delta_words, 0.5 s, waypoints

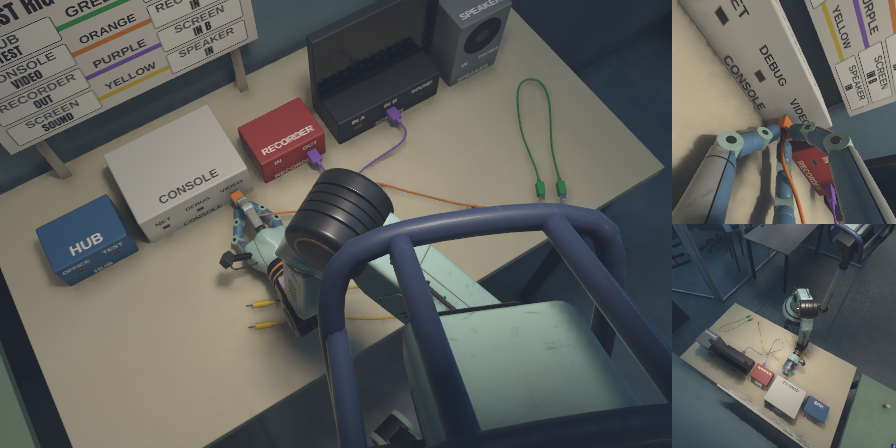R -197 1075 540, -51 19 84, 69 -49 53, 12, tips 0 -13 146, 12 7 146, -12 7 146. Base. Camera 1113, -2 90 43, 100 2 0

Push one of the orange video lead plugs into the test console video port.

R left 6 away 8 tipaway 0 close 8t500519490i478487485m522487485 B499500500
